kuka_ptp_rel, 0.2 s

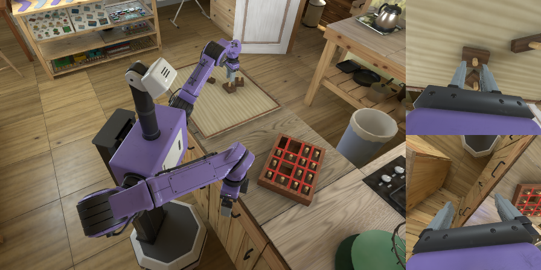R joints 170 31 41 106 4 -107 77, 392 -160 337, 0 0 -100, 0 100 0, 94. L joints 153 43 -74 72 38 -74 -20, 196 770 109, 0 -1 -100, -71 71 0, 34. Torso joints 759. Base. Camera 424 -542 1067, -20 63 -75, 96 30 0

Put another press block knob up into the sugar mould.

R: PTP_REL {A1 -0.07, A2 0.14, A3 -0.10, A4 -0.02, A5 -0.11, A6 0.00, A7 -0.11}
L: PTP_REL {A1 -0.43, A2 1.21, A3 0.52, A4 -0.54, A5 -0.18, A6 0.41, A7 0.11}
